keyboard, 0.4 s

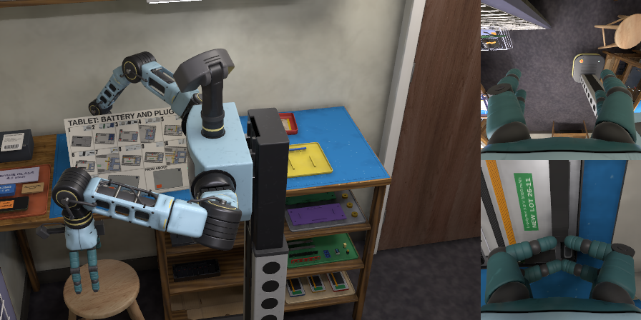R -482 1373 1920, 13 99 -4, 17 -7 -98, 8, tips 19 -12 109, 19 12 110, -19 6 107, -19 -5 107. L -336 989 959, 0 100 0, -16 0 99, 112, tips 19 66 131, 19 -66 131, -19 -66 131, -19 66 131. Base. Camera 2227, 0 59 81, 100 -1 0

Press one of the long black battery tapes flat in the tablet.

R> r2 x8
